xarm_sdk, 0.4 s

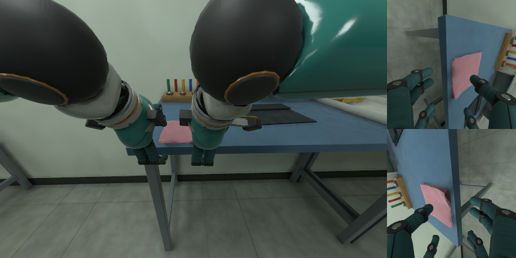R 463 -15 891, 66 8 -75, -75 2 -66, 69, tips 0 -44 145, 12 43 147, -12 43 147. L 467 80 890, 65 -12 -75, 75 -2 66, 70, tips 0 44 146, 12 -43 147, -12 -43 147. Base. Head 0 28. Camera 199 0 1063, 88 0 -48, 0 -100 0
right.set_servo_cartesian([462.9, -15.1, 891.3, -138.7, 4.2, -88.0])
right.set_gripper_position(467)
right.move_thumb(0.0, -43.8, 145.3)
right.move_index(11.5, 42.5, 146.7)
right.move_middle(-11.5, 42.7, 146.6)
left.set_servo_cartesian([467.2, 80.2, 889.7, 138.6, 4.5, 84.4])
left.set_gripper_position(470)
left.move_thumb(0.0, 44.1, 145.6)
left.move_index(11.5, -42.8, 146.6)
left.move_middle(-11.5, -42.8, 147.0)
base.move(0.0, 0.0, 0.0)
head.move(0.0, 28.5)

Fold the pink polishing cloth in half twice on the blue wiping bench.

right.set_servo_cartesian([474.7, -10.6, 870.3, -131.0, 3.9, -87.4])
right.set_gripper_position(469)
right.move_thumb(0.0, -44.1, 145.4)
right.move_index(11.5, 42.7, 146.5)
right.move_middle(-11.5, 42.6, 146.5)
left.set_servo_cartesian([477.7, 75.8, 869.0, 131.0, 3.8, 83.8])
left.set_gripper_position(474)
left.move_thumb(0.0, 44.6, 145.5)
left.move_index(11.5, -43.2, 146.6)
left.move_middle(-11.5, -43.2, 147.0)
